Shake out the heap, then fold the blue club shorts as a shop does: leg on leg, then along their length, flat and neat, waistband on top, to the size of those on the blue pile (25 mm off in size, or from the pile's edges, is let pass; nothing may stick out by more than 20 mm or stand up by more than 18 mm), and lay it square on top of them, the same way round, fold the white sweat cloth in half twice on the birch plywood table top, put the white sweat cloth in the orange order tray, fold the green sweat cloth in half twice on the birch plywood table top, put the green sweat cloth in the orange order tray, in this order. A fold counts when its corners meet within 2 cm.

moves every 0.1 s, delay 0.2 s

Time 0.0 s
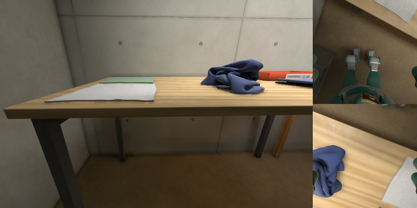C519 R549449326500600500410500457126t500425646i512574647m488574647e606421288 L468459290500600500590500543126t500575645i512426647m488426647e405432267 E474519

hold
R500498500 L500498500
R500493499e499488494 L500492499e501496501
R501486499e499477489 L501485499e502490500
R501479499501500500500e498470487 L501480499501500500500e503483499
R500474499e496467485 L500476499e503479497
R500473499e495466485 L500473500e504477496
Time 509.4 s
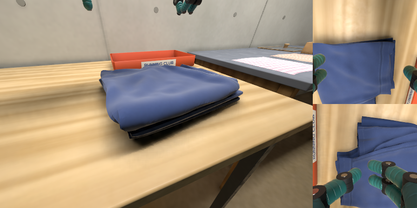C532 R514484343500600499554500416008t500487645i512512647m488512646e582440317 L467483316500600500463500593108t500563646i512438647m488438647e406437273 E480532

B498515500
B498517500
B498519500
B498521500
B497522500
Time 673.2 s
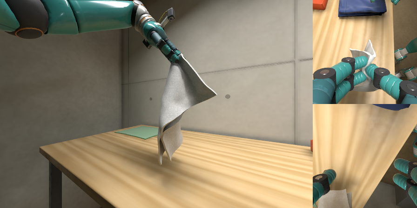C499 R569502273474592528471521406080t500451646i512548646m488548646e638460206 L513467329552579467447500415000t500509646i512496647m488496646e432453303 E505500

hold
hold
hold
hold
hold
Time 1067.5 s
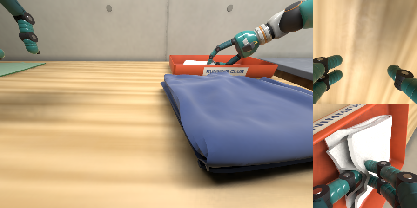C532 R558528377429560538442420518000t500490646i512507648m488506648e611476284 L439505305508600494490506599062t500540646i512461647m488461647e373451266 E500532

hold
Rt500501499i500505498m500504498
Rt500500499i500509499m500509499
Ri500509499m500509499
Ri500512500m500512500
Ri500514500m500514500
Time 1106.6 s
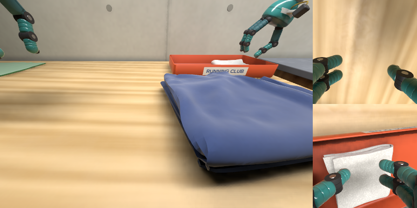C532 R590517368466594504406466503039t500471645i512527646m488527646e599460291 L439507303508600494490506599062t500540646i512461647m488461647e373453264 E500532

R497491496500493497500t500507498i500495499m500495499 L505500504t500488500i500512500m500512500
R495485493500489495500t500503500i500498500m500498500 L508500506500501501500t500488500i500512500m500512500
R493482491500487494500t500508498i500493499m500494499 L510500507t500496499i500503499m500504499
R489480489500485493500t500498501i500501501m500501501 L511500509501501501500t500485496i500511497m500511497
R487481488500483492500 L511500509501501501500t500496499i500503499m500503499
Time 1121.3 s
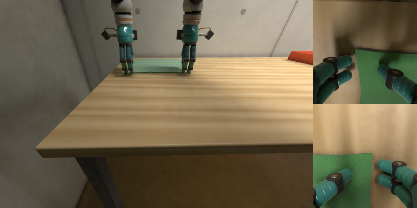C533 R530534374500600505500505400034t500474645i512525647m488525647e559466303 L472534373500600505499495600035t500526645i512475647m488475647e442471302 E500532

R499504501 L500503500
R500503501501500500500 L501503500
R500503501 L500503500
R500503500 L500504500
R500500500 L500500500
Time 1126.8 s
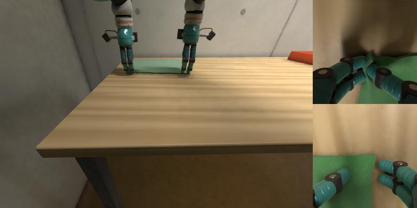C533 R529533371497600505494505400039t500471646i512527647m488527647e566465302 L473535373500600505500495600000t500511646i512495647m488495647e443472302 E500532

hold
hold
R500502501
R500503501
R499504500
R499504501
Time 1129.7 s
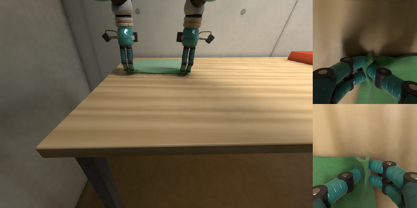C532 R529533374496600506492506400006t500489646i512512647m488511647e565464304 L473533376500600505501495600000t500511646i512495647m488495647e443470305 E500532

Ri500494499m500493499
R500503499i500494499m500493499
Ri500494500m500493499 L500501501
Ri500494500
Ri500498499m500497498
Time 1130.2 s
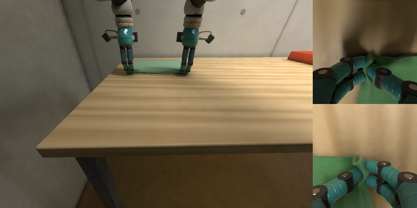C532 R529535371496600506493506400002t500487646i512506647m488505648e565467302 L472535373500600505500495600000t500511646i512495647m488495647e443472302 E500532

Rt500514495i500490495m500489495
Rt500525487i500482490m500480489
Rt500532480i500475485m500474484
Ri500476486m500474485
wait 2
R500498497t500530482 L500495498
R501493494 L500490496
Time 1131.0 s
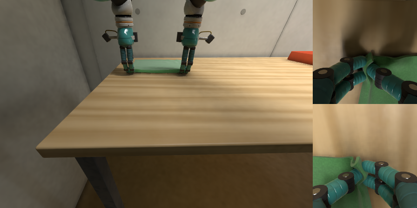C532 R529535372496600506493506400000t500489645i512503646m488503647e565467302 L473535373500600505500495600000t500511646i512495647m488495647e443472302 E500532

R501486492499499500500 L500484493
R501480490 L501480489500499500500
R502476488500498500500 L500477486500497500500
R503475487500496499500 L500477484500496500500
R504474487499495499500 L501476483500496499500
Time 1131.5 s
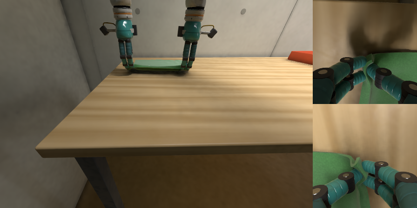C533 R529529367496600505495505400000t500489645i512503646m488503647e572461301 L473527369500600505498495600000t500511646i512495647m488495647e434469301 E500532

R504473486499495499500 L502476482499495499500
R505473486500494498500 L502478481499495500500
R505473487500494498500 L503479480499495500500
R505475489499494498500 L503479480499494500500
R504475491499493498500 L503479480499494500500e489488497
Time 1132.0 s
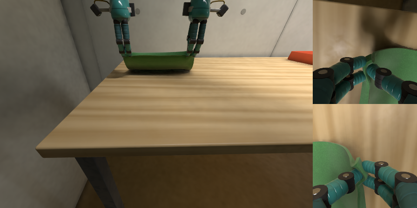C533 R532513359499600505506505400000t500489645i512503646m488503647e581452299 L474514359500600505489495599000t500511646i512495647m488495647e424464300 E500532

R503478495500492499500 L503480479499495500500
R501479497500492499500 L503481479498495500500
R500482499500491499500 L504482479498492500500
R499481501500490499500 L504481480499490500500
R499482501500489499500 L505482479499489500500
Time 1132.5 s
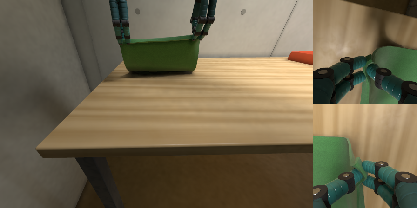C532 R533498359500600505520505402000t500489645i512503646m488502647e582444299 L476500350500600504478496598000t500511645i512495647m488495647e419457302 E500532

R498483501501488499500 L506483479499488499500e494485497
R498484501501489499500 L506483479499488499500e495480497
R497485500501489499500 L506482478499489500500e497483497
R497485500501489499500 L507483478498489500500e499483497
R497485501501489499500 L508484479498488500500e499480496
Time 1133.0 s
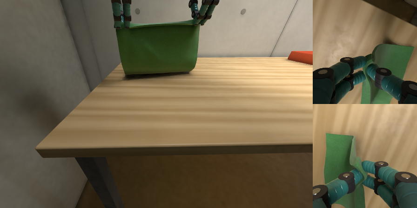C533 R532492357501600506539505408000t500490645i512503646m488502646e580442297 L479494337500600503459497591000t500511645i512495647m488495647e416451297 E500532

R496487501500489499500 L508485479499488500500e500484497
R496487501500489499500 L508485480499488500500e501489498
R496487500501489499500 L508485481499488499500e501490498
R496488500501489499500 L508487482499488499500e502489498
R495488501501489499500 L508487483499489500500e502486497
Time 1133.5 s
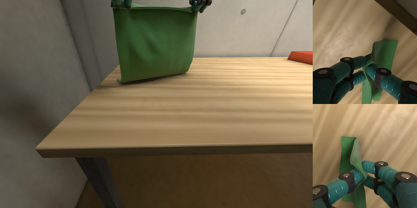C532 R530481359501600508558506419000t500490645i512503646m488502646e577436298 L484482327500600501439499579000t500511645i512495647m488495647e416441299 E500532

R495488501501488499500 L508488484499489500500e503482496
R494488500500489499500 L508488485499488499500e503485497
R492488500501489499500 L509487485499488499500e504489497
R491490500501489499500 L509489485499488499500e504491498
R491488501501489499500 L509488486499488499500t500469481
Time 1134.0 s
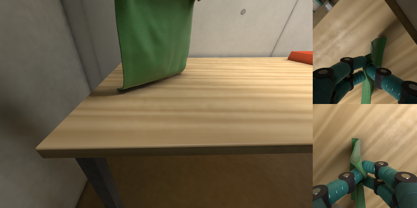C532 R527476359501600509573505432000t500490645i512503646m488502646e573433298 L488476319501600500424500565000t500511645i512495647m488495647e418434297 E500532

R491490501500489498500 L509489487499489499500
R490491501501489498500 L509490487499489499500
R489491501501489499500 L509490488500488498500
R489491500501489499500m500477486 L510491489500488498500
R489492500501488499500 L510491490499488499500
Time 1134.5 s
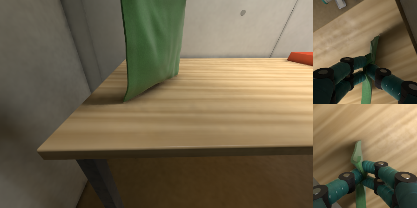C532 R522471360502599511586504449000t500490645i512503646m488502646e567431298 L493471311502600499412502548000t500510645i512495647m488495647e420430296 E500532

R489494500501488499500 L510493490499488499500
R490496501501489499500 L510495491499488499500
R489497500501489498500 L511496492499489499500
R489497500500489498500 L511497493499489499500e507491497
R490497500500489499500 L511498494499488499500e506492497
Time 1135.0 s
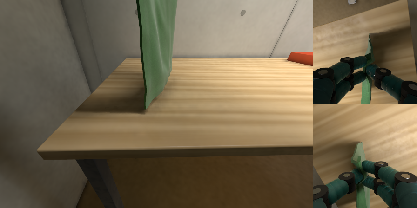C532 R515468360501599512595502470000t500490645i512503646m488501646e562430298 L499467306505600499403505525000t500510645i512495647m488495647e424427296 E500532

R489498499501489499500 L510498494499488498500
R489497498501489499500 L511497494499489498500
R489500498501490498500 L510498495499490499500
R491500499501491498500 L509499497500491499500
R494499499500493499500 L507500498500493499500
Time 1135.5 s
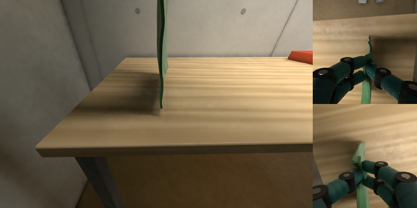C533 R510467357501599513599500489000t500490645i512503646m488501646e557431297 L504467301507600499400507504000t500510645i512495647m488495647e428424292 E500532

R496500500500496500500 L505500499499495500500
R497500500
L500500500500499500500
R500500500
hold
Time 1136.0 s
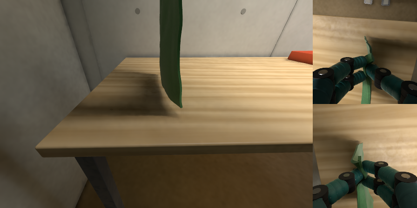C533 R507467357501599514600499498000t500490645i512503646m488501646e556431297 L507467300508600499400508495000t500510645i512495647m488495647e430424292 E500532

hold
hold
hold
hold
B500498500
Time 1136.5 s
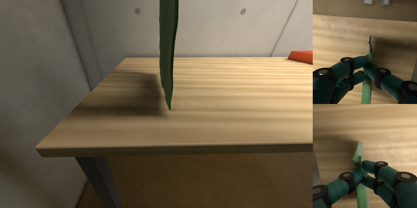C533 R507467357501599514600499498000t500490645i512503646m488501646e556431297 L507467300508600499400508495000t500510645i512495647m488495647e430424292 E500532

B500496500
B499493500
B499491500
L501500499 B499488500
B499485500
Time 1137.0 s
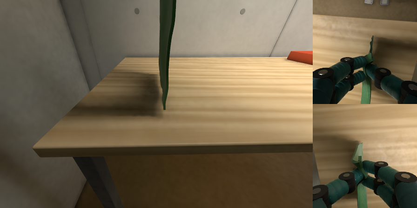C533 R509467357501599514600499498000t500490645i512503646m488501646e557431297 L509467300508600499400508495000t500510645i512495647m488495647e431424292 E500532

B499482500
B499480500
B499478500
B498476501
B498474501
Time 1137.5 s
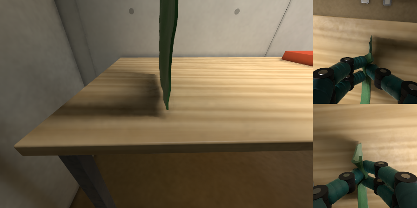C533 R511468358501599514600499497000t500490645i512503646m488501646e560432297 L510468301508600499400508496000t500510645i512495647m488495647e434425294 E500532

B498472500
B498470500
B498468500
B497467500
B497465500
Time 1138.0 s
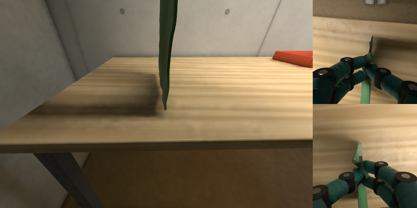C532 R507467357501599514600499496000t500490645i512503646m488501646e557430296 L506466300508600499400508496000t500510645i512495647m488495647e431423293 E500532

B497463501
B498463501
B498462500
B497461500
B497461500
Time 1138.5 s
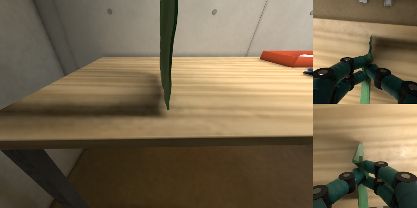C531 R510468357501599514600499498000t500490645i512503646m488501646e561432297 L510468301508600499400508495000t500510645i512495647m488495647e435425292 E500532

B497461500
B497460500
B497460501
B497460501
B497460500
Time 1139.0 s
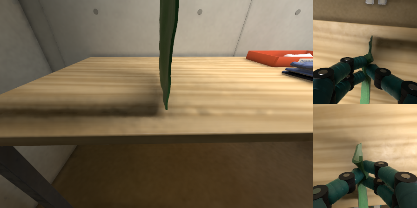C532 R517463355501599514600499496000t500490645i512503646m488501646e564427294 L516463298508600499400508496000t500510645i512495647m488495647e438420291 E500532

B497461500
B498462500
B498463501
B497464501
B497466500
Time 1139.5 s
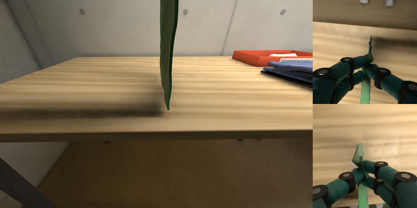C532 R515463358501599514600499498000t500490645i512503646m488501646e564427298 L515463301508600499400508495000t500510645i512495647m488495647e438420293 E500532

B498467500
B498468500
B498470500
B498472500
B498474501
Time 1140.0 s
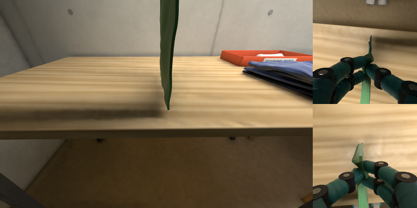C532 R512469360501599514600499497000t500490645i512503646m488501646e560433300 L512468303508600499400508495000t500510645i512495647m488495647e434425295 E500532

B498477501
B498479500
B499481500
B499483500
B499486500
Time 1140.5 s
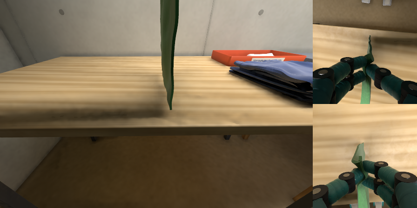C531 R511464359501599514600499498000t500490645i512503646m488501646e561428299 L511464302508600499400508495000t500510645i512495647m488495647e435420294 E500532

B499488500
R499500500 B499491500
B500494500
B500497500
hold
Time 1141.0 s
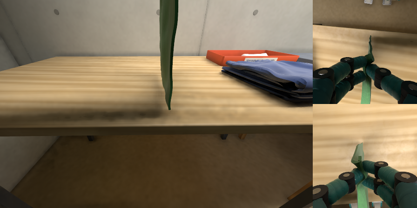C532 R507466359501599514600499497000t500490645i512503646m488501646e555429298 L507465302508600499400508496000t500510645i512495647m488495647e429422295 E500532

hold
hold
hold
hold
hold
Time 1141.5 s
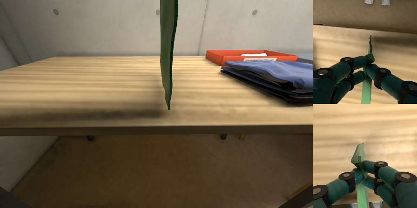C532 R507467357501599514600499496000t500490645i512503646m488501646e554430297 L506466301508600499400508496000t500510645i512495647m488495647e428423294 E500532

hold
hold
R500500500
hold
hold
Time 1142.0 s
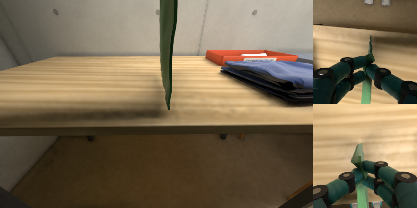C532 R507467357501599514600499496000t500490645i512503646m488501646e554430297 L506466301508600499400508496000t500510645i512495647m488495647e428423294 E500532

hold
hold
hold
hold
hold
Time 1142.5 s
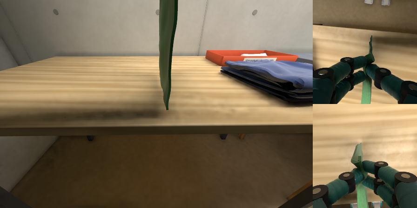C532 R507467357501599514600499496000t500490645i512503646m488501646e554430297 L506466301508600499400508496000t500510645i512495647m488495647e428423294 E500532

hold
hold
hold
hold
hold
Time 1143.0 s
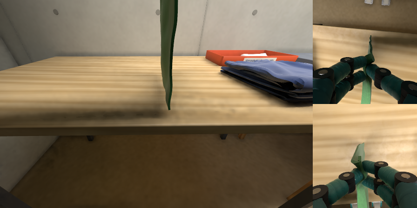C532 R507467357501599514600499496000t500490645i512503646m488501646e554430297 L506466301508600499400508496000t500510645i512495647m488495647e428423294 E500532

hold
hold
hold
hold
hold
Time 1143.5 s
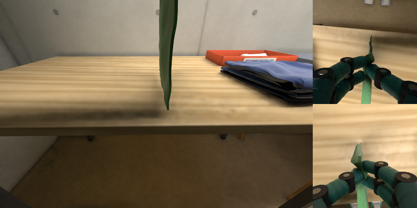C532 R507467357501599514600499496000t500490645i512503646m488501646e554430297 L506466301508600499400508496000t500510645i512495647m488495647e428423294 E500532

hold
hold
hold
hold
hold
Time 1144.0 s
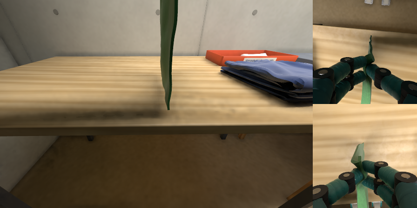C532 R507467357501599514600499496000t500490645i512503646m488501646e554430297 L506466301508600499400508496000t500510645i512495647m488495647e428423294 E500532

hold
hold
hold
hold
R502502503 L502503502
R504505506 L503506504
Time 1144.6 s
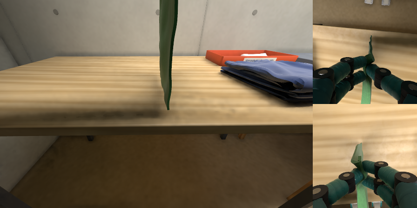C532 R507467357501599514600499496000t500490645i512503646m488501646e554430297 L506466301508600499400508496000t500510645i512495647m488495647e428423294 E500532

R503509506 L503509505
R500511504 L501512503500500499500
R495514502 L496514501
R490515500501500501500 L490514500500500500500
R487515500 L487514500500500501500
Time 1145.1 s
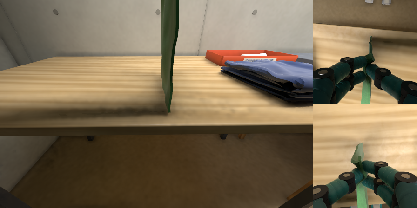C532 R507471360501599514600499496000t500490645i512503646m488501646e554433298 L507471302509600499400509496000t500510645i512495647m488495647e428426295 E500532

R488513501501500501500 L488513500
R487513500501500501500 L488513500500500501500
R487513500501499501500 L487513500
R487513500501499501500 L487513500500500501500
R489513500501500502500 L487513500
